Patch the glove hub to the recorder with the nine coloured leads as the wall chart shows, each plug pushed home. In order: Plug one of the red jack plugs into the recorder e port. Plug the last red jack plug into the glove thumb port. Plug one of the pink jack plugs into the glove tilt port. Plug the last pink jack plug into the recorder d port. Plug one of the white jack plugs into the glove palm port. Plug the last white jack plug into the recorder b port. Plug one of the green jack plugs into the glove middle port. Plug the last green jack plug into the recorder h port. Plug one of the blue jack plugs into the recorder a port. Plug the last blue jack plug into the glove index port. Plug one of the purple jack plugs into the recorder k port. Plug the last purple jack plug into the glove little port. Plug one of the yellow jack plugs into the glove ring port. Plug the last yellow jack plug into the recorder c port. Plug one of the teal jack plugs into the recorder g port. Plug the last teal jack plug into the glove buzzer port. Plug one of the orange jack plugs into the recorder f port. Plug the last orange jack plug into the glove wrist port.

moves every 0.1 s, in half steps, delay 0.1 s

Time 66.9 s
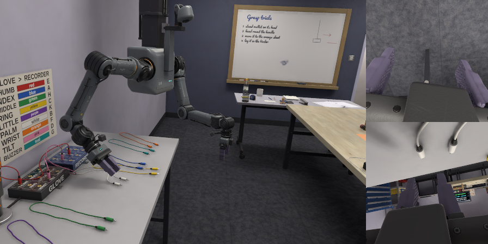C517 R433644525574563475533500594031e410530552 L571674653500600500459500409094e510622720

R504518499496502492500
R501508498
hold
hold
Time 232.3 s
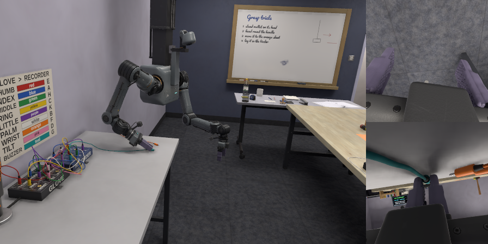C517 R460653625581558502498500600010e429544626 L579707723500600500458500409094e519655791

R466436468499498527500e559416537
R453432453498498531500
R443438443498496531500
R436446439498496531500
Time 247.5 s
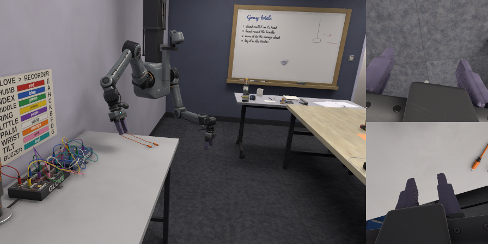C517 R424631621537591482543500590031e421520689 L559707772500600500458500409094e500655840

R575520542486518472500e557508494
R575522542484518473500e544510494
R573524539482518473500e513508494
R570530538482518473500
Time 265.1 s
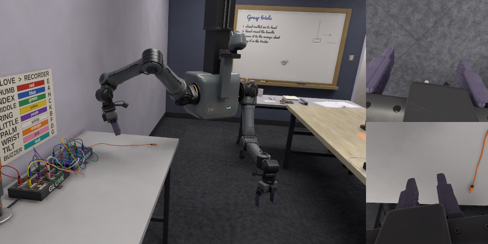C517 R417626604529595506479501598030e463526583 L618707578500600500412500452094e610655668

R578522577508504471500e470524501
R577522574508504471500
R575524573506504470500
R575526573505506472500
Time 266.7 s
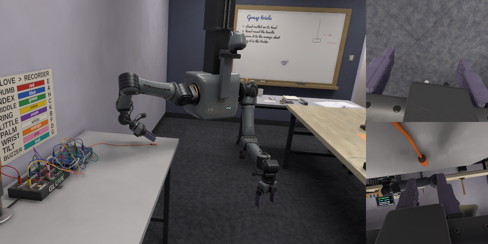C517 R463647648581557509489500599030e434556590 L618707578500600500412500452094e610655668

R498516499
R498524499
R498528499500498500500
R500524500
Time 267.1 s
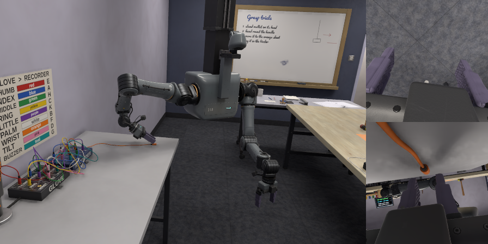C517 R462651648581557510488500599025e433557591 L618707578500600500412500452094e610655668

R500514500
R500506500
hold
hold
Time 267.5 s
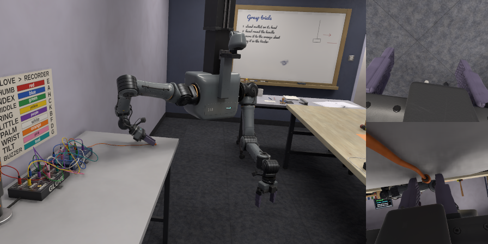C517 R462654648581557510487500599025e432559592 L618707578500600500412500452094e610655668

R500500500502500501474
hold
hold
hold
hold
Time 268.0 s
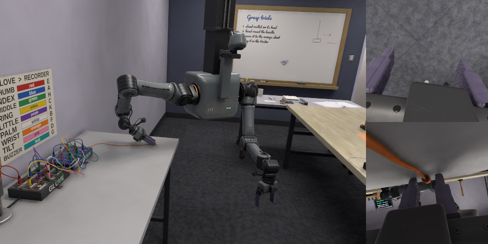C517 R462654648581557511487499599022e432559592 L618707578500600500412500452094e610655668

hold
hold
hold
R499486497499498502500
R492468491498498506500
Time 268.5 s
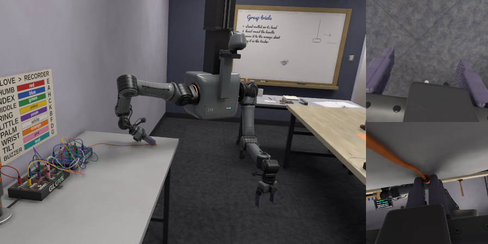C517 R462654648581557511487500599010e432559592 L618707578500600500412500452094e610655668

R480450472497498514500
R468438451497496520500
R456440435496496524500
R449446424496496524500
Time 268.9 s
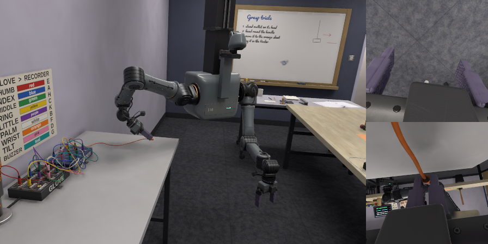C517 R457642640573568512484500599010e441548586 L618707578500600500412500452094e610655668

R446452421494496523500
R443458418494496525500
R442464415494496525500
R442466413494496525500
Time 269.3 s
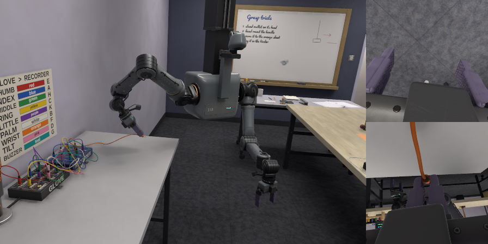C517 R444632622558581511481500598010e457533582 L618707578500600500412500452094e610655668

R442468413494496525500
R441470413494496525500
R439474410494496525500
R437476410494496525500e526478504
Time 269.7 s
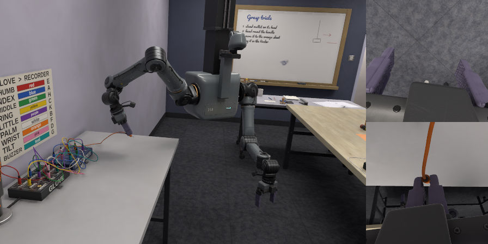C517 R433626605543590510478500598010e467524582 L618707578500600500412500452094e610655668

R437478410494496525500e522482505
R437478410494496525500
R439480410491494527500
R438484408491494527500
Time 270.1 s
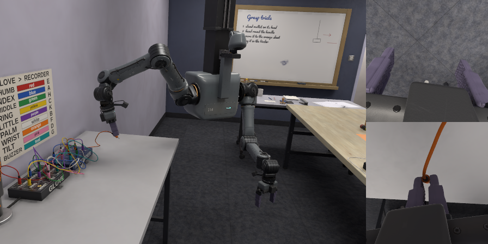C517 R419621585525596507475499597010e472521583 L618707578500600500412500452094e610655668

R438486408492496525500
R435488409492496525500
R435490409491496527500e497514489
R436492407491496527500e494518487
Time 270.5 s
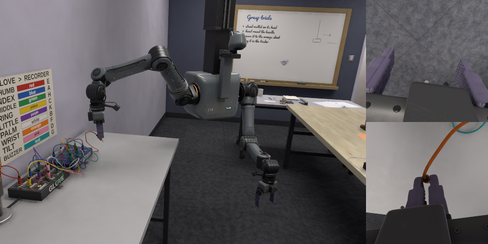C517 R405617565506600502471500596010e472523581 L618707578500600500412500452094e610655668

R436494407491494527500e491524484
R436498407491494527500
R436502407492496525500
R434504406492496525500
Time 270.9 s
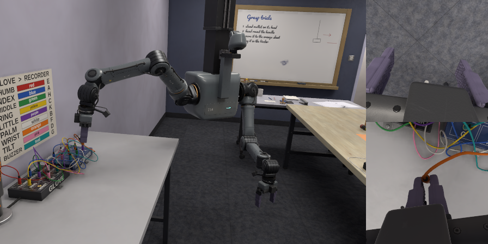C517 R390615541485599495467500594010e470528577 L618707578500600500412500452094e610655668

R434510408489494526500
R435516409489494526500
R437524411489496526500
R439534412489496526500
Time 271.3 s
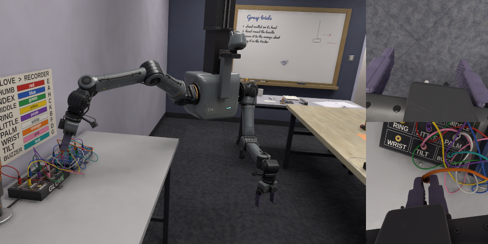C517 R376618520467594487464500593010e464539573 L618707578500600500412500452094e610655668

R442548420489494526500
R447560430490494524500
R461566451491496520500
R473564472493498515500
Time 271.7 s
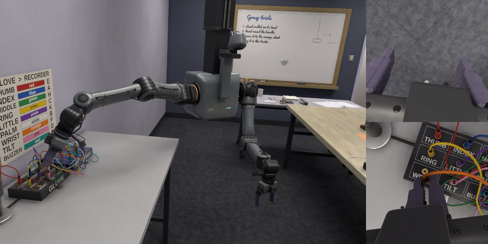C517 R365628503452585479461500592010e456557570 L618707578500600500412500452094e610655668

R487552489497498509500
R492534499
R496516501
R497506503
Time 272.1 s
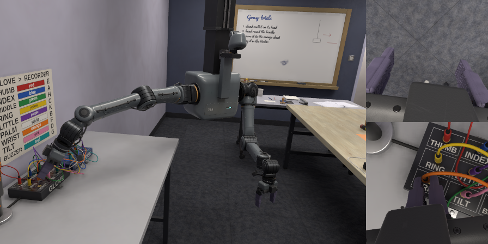C517 R362638500447582477460500592010e455567569 L618707578500600500412500452094e610655668

hold
hold
R500504500
R500508500
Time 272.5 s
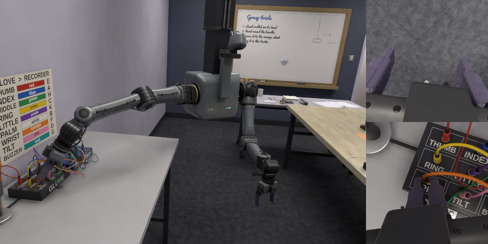C517 R362638500447582477460500592010e455568569 L618707578500600500412500452094e610655668

R499512502
R499512502
R499510502e500498500
R500510500
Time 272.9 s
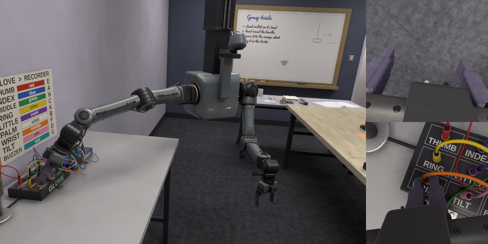C517 R362640500447582477460500592010e455569569 L618707578500600500412500452094e610655668

R501512498
R502514501
R504518501501500498500
R505522504501500496500
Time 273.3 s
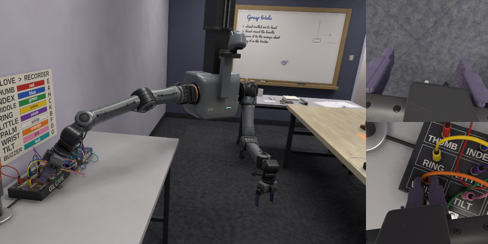C517 R362643500447582477460500592010e455570569 L618707578500600500412500452094e610655668

R509524505502498494500
R511528506504498495500
R511524506
R511518506502500494500
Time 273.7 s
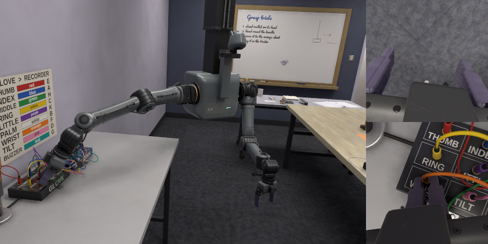C517 R362645500447582477459499591010e455571569 L617707577500600500412500452094e610655668

hold
hold
R507512504501500496500
R504506501501500498513
hold
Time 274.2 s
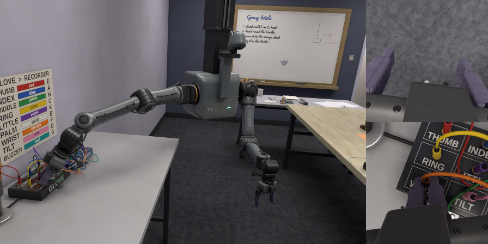C517 R362645500447582478460499592010e455571569 L617707577500600500412500452094e610655668

hold
hold
hold
hold
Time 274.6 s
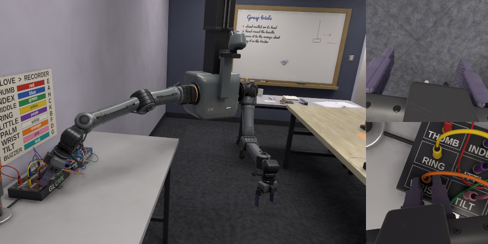C517 R363645500448582478460499592023e454572569 L618707578500600500412500452094e610655668

R499496502
R500482500
R506464500499500502500
R516440501
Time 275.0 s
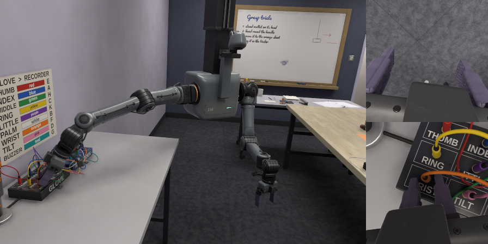C517 R363644501448582478460499592023e454571569 L618707578500600500412500452094e610655668

R527418501500500500500
R537408502501500496500e542422495
R546408501504500495500e540422501
R559416499504500493500
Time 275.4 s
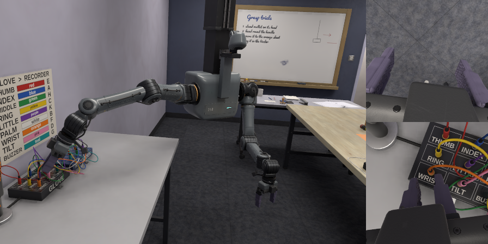C517 R367630501448582477460500591023e463557567 L618707578500600500412500452094e610655668

R571426494505500491509
R582436489506502489500
R587450487506502489518
R583466485506500489500
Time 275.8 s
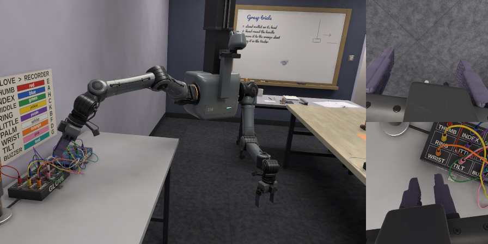C517 R384611500454586480459500591023e473543567 L618707578500600500412500452094e610655668

R572480486506500489527
R552492490505500491500
R532498494504500495500
R513500498
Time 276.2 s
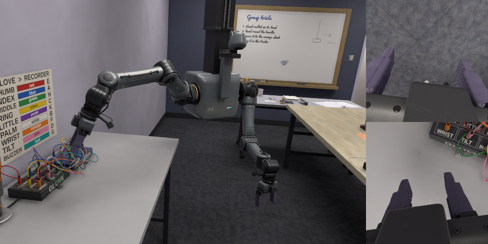C517 R399605497460590483459499591050e479537568 L618707578500600500412500452094e610655668

R504500499501500498500
hold
hold
hold
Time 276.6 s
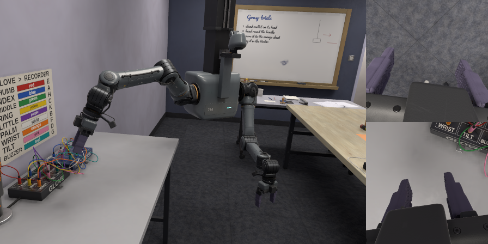C517 R401605497461591484460499592050e480537568 L618707578500600500412500452094e610655668

hold
hold
hold
hold
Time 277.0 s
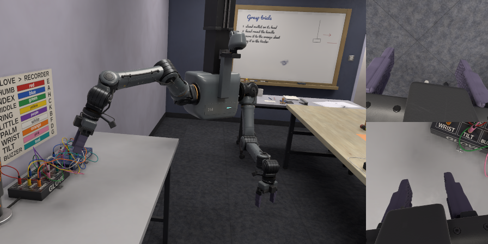C517 R401605497461591484460499591050e480537568 L618707578500600500412500452094e610655668

hold
hold
hold
hold
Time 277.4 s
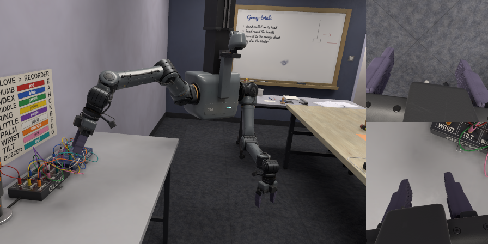C517 R401605497461591484460499591050e480537568 L618707578500600500412500452094e610655668

done
